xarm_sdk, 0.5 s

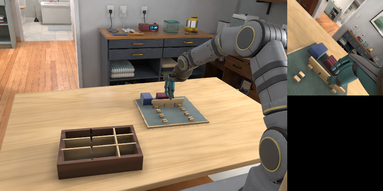R 644 -29 65, 0 0 -100, 100 -9 0, 18, tips 12 24 105, 18 54 105, 3 54 105. Base. Camera -178 414 503, 84 -33 -43, -34 -94 6
arm.set_servo_cartesian([644.4, -29.2, 65.4, 180.0, -0.2, 84.8])
arm.set_gripper_position(186)
arm.move_thumb(12.5, 24.0, 104.9)
arm.move_index(17.5, 54.4, 105.3)
arm.move_middle(3.0, 54.1, 105.4)
base.move(0.0, 0.0, 0.0)

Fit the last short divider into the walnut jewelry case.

arm.set_servo_cartesian([642.9, -31.6, 39.7, 180.0, -0.1, 84.8])
arm.set_gripper_position(0)
arm.move_thumb(12.6, 35.1, 105.0)
arm.move_index(17.6, 45.4, 105.5)
arm.move_middle(3.0, 44.1, 105.5)
